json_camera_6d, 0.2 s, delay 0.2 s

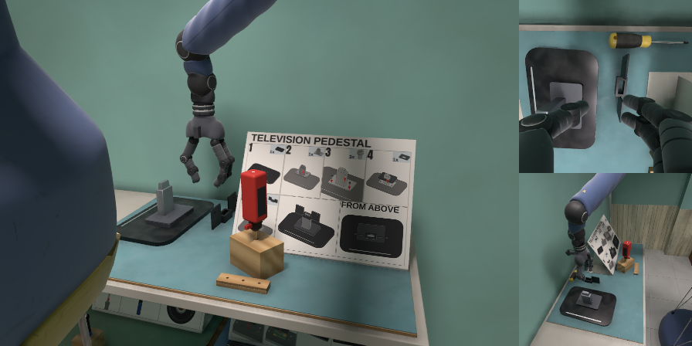R -148 11 1091, 2 96 29, 94 9 -34, 53, tips 0 -38 177, 15 37 178, -15 37 178. Base. Camera 1290, -1 -96 -29
{"arm": {"position": [-0.148, 0.011, 1.091], "rotation": [0.352, -0.279, 0.893, 0.936, 0.088, -0.341], "gripper": 0.053, "thumb": [0.000, -0.038, 0.177], "index": [0.015, 0.037, 0.178], "middle": [-0.015, 0.037, 0.178]}, "base": [0.000, 0.000, 0.000]}

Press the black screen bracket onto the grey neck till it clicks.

{"arm": {"position": [-0.104, 0.046, 1.104], "rotation": [0.359, -0.281, 0.890, 0.933, 0.091, -0.347], "gripper": 0.035, "thumb": [0.000, -0.030, 0.176], "index": [0.015, 0.031, 0.177], "middle": [-0.015, 0.030, 0.177]}, "base": [0.000, 0.000, 0.000]}
